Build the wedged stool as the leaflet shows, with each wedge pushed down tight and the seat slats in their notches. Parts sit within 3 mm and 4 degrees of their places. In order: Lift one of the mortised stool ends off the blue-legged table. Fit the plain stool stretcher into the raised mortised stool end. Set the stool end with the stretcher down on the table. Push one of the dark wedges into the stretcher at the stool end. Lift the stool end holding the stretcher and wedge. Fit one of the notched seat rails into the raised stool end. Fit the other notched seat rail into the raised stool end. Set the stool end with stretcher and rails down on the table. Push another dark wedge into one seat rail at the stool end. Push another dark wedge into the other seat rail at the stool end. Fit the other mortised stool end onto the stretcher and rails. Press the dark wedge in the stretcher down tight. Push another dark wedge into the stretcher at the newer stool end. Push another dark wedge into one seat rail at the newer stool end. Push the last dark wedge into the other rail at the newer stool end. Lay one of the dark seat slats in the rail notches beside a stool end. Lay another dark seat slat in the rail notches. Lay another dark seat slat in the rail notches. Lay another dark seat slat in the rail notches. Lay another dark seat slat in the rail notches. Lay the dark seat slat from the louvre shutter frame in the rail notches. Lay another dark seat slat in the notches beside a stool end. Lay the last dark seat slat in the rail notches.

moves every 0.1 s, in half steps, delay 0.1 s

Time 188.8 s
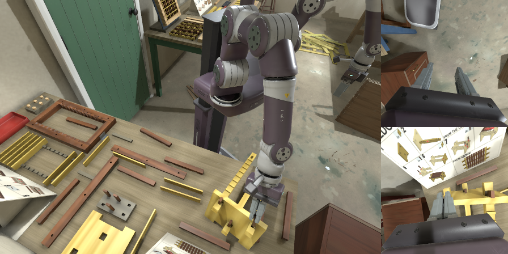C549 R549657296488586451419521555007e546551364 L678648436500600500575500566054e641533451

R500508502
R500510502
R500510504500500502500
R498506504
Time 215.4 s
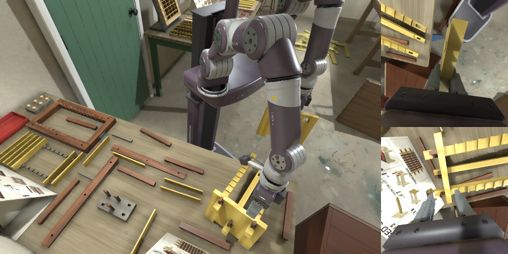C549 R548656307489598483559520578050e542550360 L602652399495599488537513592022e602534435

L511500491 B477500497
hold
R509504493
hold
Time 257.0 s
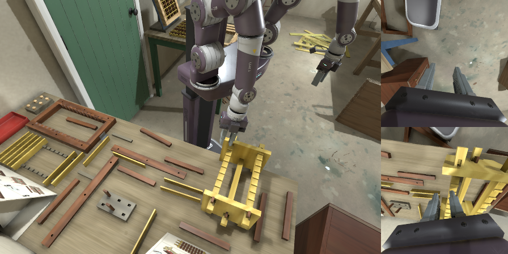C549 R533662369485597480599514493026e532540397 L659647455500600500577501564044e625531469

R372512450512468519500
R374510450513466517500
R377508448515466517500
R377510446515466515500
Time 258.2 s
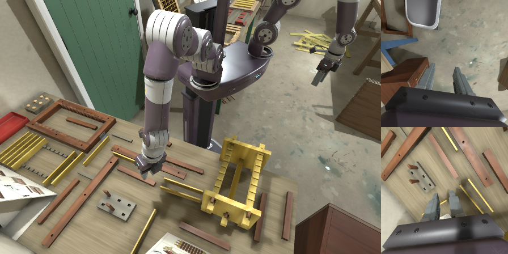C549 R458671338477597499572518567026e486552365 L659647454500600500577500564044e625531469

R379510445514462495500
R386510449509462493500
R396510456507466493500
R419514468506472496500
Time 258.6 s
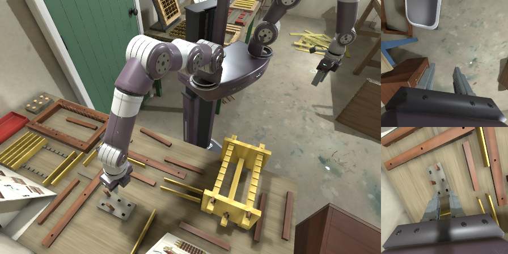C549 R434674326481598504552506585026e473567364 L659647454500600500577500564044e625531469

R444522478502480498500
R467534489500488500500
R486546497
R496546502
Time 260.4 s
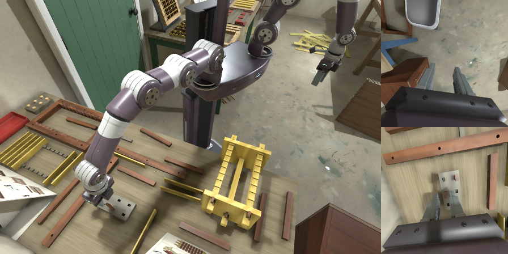C549 R420687321483599504538502592026e466589362 L659647455500600500577500564044e625531469

R500528500
R500528498500500498500
R502530500
R502526500500500498500
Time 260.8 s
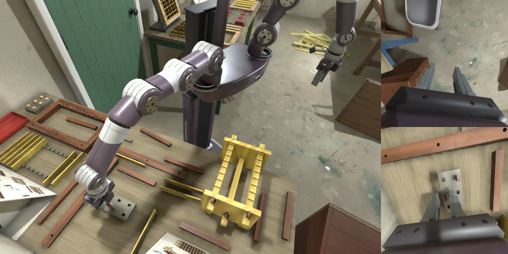C549 R420693320486599505539501592026e465596362 L659647455500600500577500564044e624531470

R502522502
R500522502
R500516502
R500508500
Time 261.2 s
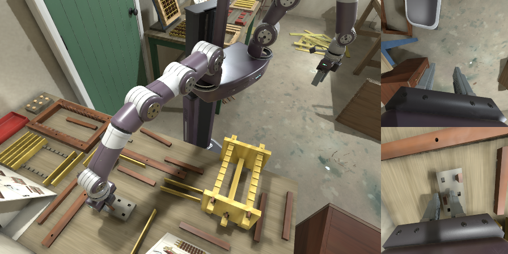C549 R420698320487599505539501592026e465602362 L659647455500600500577500564044e624531470

hold
hold
hold
R500496502500500500474
hold
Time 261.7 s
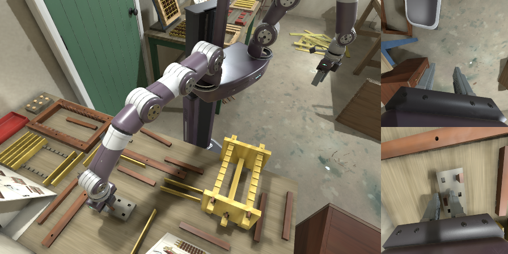C549 R420699320487599505539501592026e465604362 L659647455500600500577500564044e624531470

hold
hold
hold
hold
R502488500
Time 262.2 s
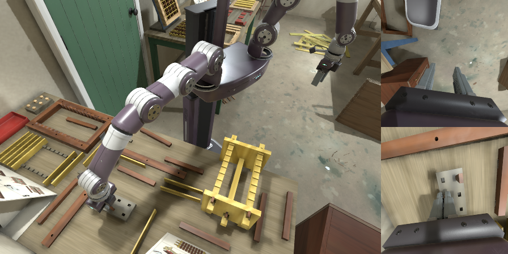C549 R420699320487599505539500592007e465604362 L659647455500600500577500564044e624531470

R502474502
R502454502498502500500
R508438505498504500500
R527432516498510498500
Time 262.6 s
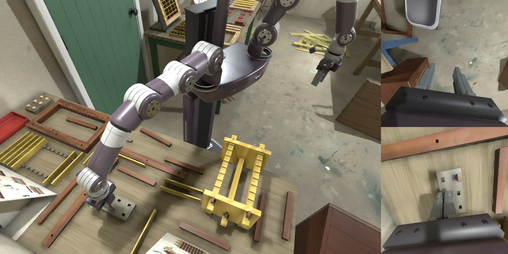C549 R420694320487599505539501592007e465599362 L659647455500600500577500564044e624531470

R550434528498516496500
R578444544498524494500
R601454556499532492500
R617462563499536490500
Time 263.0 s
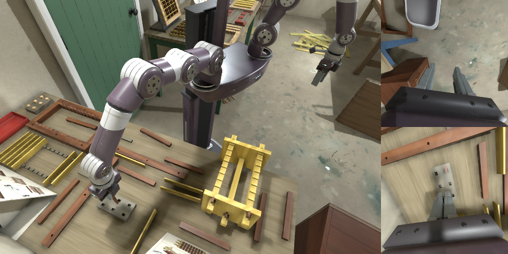C549 R430681325488599503549503587007e468577363 L659647455500600500577500564044e624531470

R624466564501538490500
R624470566503540490500
R622472564505540492500
R622472564506540494500
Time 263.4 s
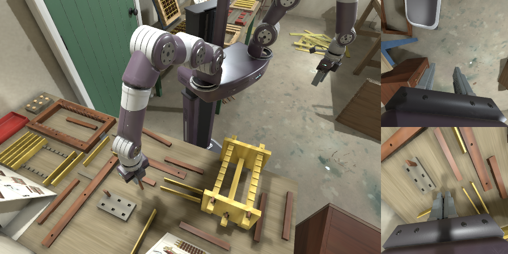C549 R455674337494600504571501571007e478558366 L659647455500600500577500564044e624531470

R624472564508540495500
R620470567508540497500
R614468571510540497500
R614468571510540499500
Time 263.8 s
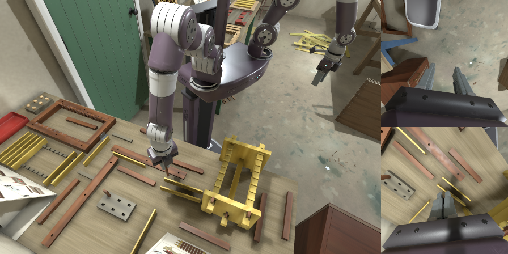C549 R480668349498600509588498548007e492547369 L659647455500600500577500564044e624531470

R616470567510540501500
R617472563510540503500
R617474563510540505500
R616474565509540507500
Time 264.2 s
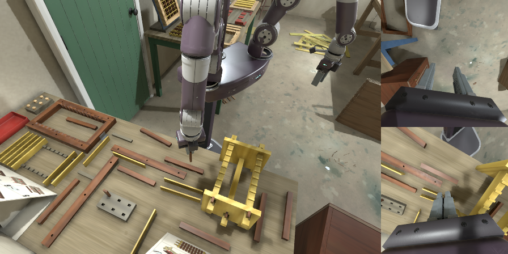C549 R504662362499599515598498521007e508539373 L659647455500600500577500564044e624531470

R614472569509540509500e584480549 Le502500500
R612472569509540511500e581482558 Le504500500
R614470567509542513500
R611470561507540513500
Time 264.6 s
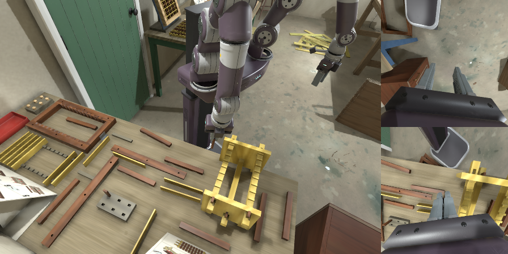C549 R528657375495598521599507493007e526534382 L659647455500600500577500564044e624531469

R602476552505536512500
R579494536505530510500
R554512522503522508500
R529522506502512504500
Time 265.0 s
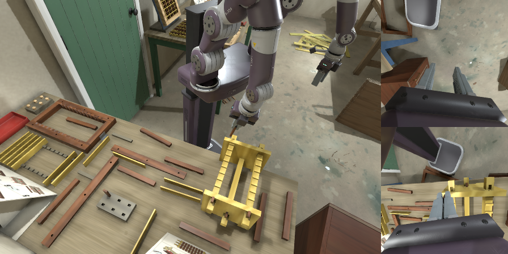C549 R549653385490596525593518468007e540533391 L659647455500600500577500564044e625531469

R508522497502506500500
R500516496
R498508500
R498502502
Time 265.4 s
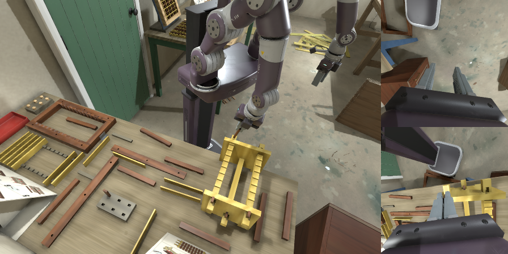C549 R552657385490596527591520463007e544536388 L659647455500600500577500564044e625531470

hold
hold
hold
hold
hold
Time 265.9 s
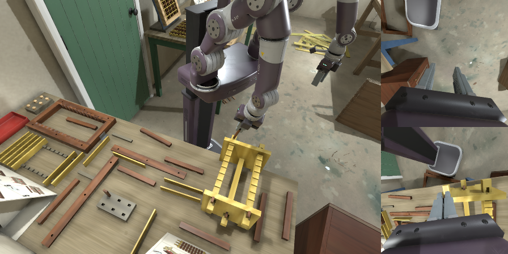C549 R553657386490596527591520463007e545537387 L659647455500600500577500564044e625531470

R496500500
R496500500
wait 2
R498500502
R498504502
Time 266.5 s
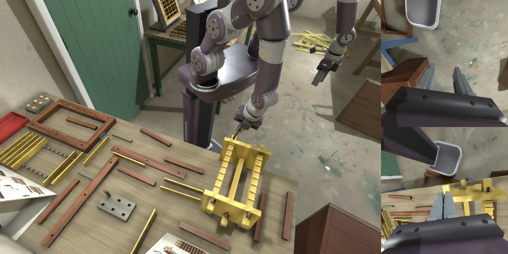C549 R552658385490596527591520463007e545537387 L659647455500600500577500564044e625531470

R498508502
R498510500
R498508498498500502500
R498508500
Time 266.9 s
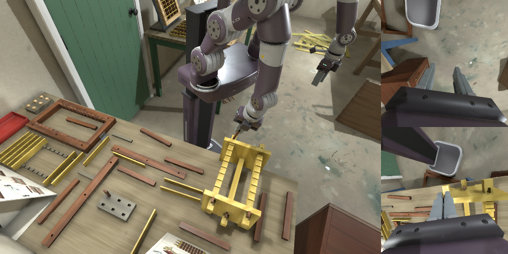C549 R552659385490596527591520463007e546538386 L659647455500600500577500564044e625531470

R498506502
R500504502
hold
R502500500
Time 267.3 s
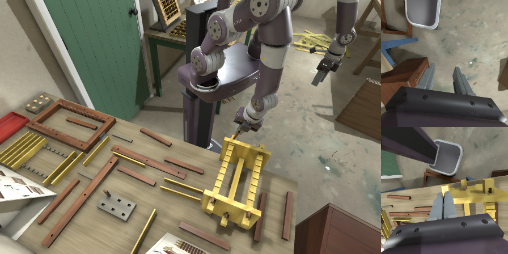C549 R553661385489596526591521463007e547539385 L659647455500600500577500564044e625531470

R500502500500500496500
R496502500497500490500
R492504503495500486500
R490506503495500488500
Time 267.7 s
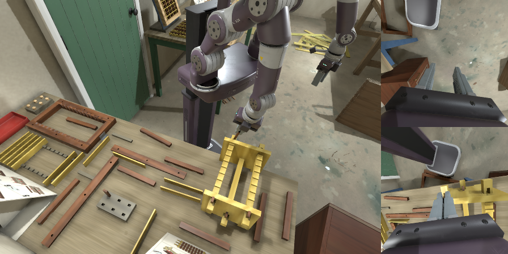C549 R553661385493597525591516463007e546539385 L659647455500600500577500564044e625531470

R490508503495500490500
R498500500500500500500
R502500498502500502500
hold
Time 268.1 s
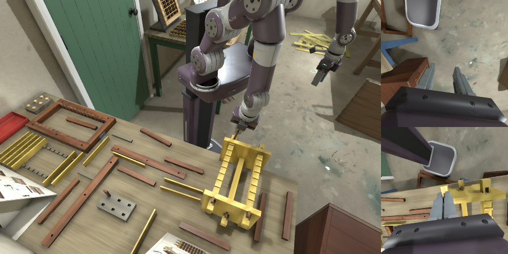C549 R552661386497597524592512463007e543538386 L659647455500600500577500564044e625531469

hold
R500502500498500498500
hold
hold
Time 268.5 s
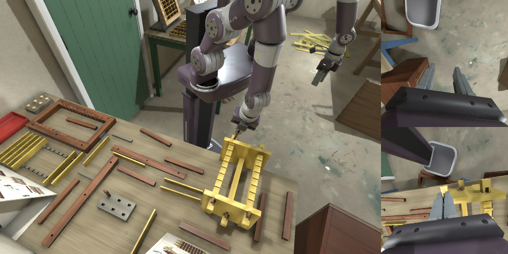C549 R552661386497597524592512462007e544538386 L659647455500600500577500564044e625531469

R502500498500500500500
R502498498502500504500
R500496500503500508500
R498494502503500510500
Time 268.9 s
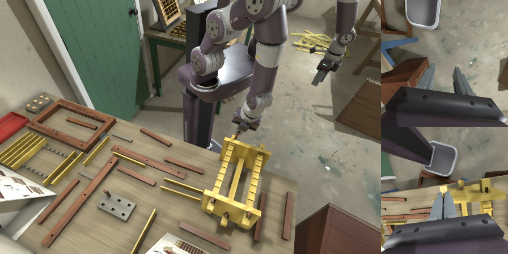C549 R553661385495597525592514463007e544538385 L659647455500600500577500564044e625531469

R498494500503500508500
hold
hold
hold
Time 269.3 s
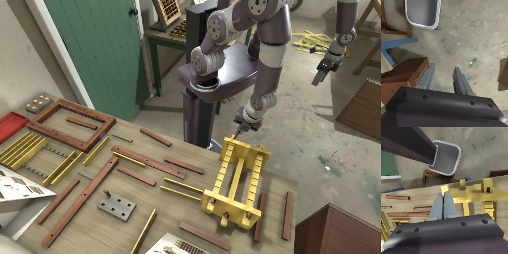C549 R553660385491596526591519463007e546538386 L659647455500600500577500564044e624531470

R496500502500500502500
R496502502
R496504502500500502500
R500504502
R502502500
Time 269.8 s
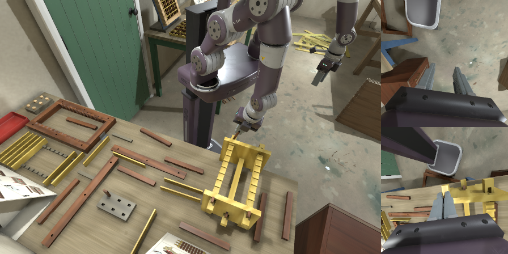C549 R552661385490596526591520463007e546539385 L659647455500600500577500564044e625531470

R502500500
R500500500500500496500
R498502502497500490500
R494504502495500486500
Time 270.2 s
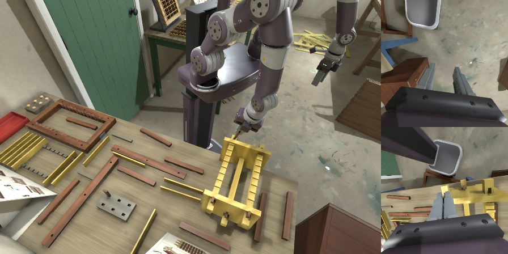C549 R553661385490596526591520463007e547539385 L659647455500600500577500564044e625531470

R492504503495500488500
R492504503495500490500
R494504502497500492500
R494504502497500490500
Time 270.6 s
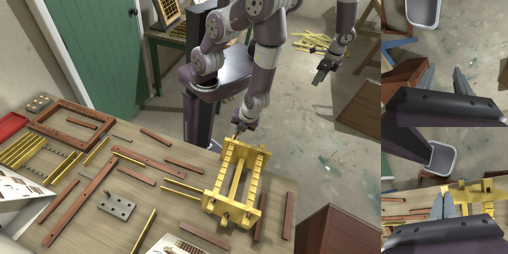C549 R552662386498597523592511462007e544539385 L659647455500600500577500564044e625531470

R494504502497500490500
R492506503495500492500
R492506503495500492500
R492506503497500492500
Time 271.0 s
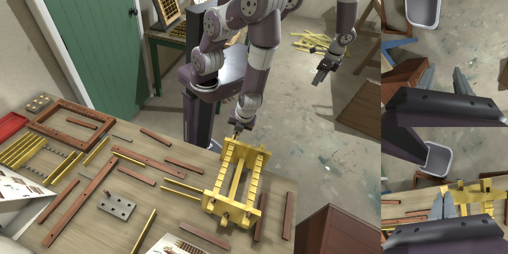C549 R551663386504598521592504462007e541539385 L659647455500600500577500564044e625531470

R494506502498500494500
R496508500
R498512500500500500500
R498512500
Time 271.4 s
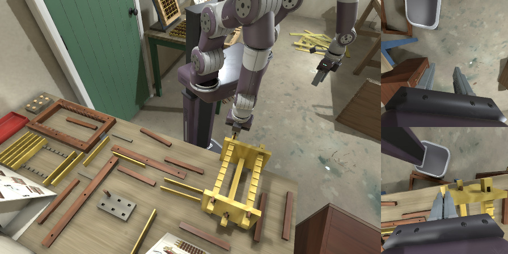C549 R550665386508598519593500462007e539541385 L659647455500600500577500564044e625531470

R498512502
R496510500
R496510502
R498508500
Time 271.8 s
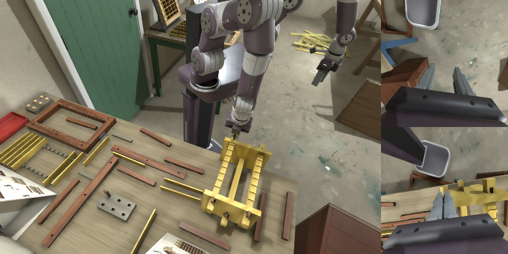C549 R550668386508598519593500462007e540543384 L659647455500600500577500564044e625531469

R498508500
R498506500
R498506502
R498504502
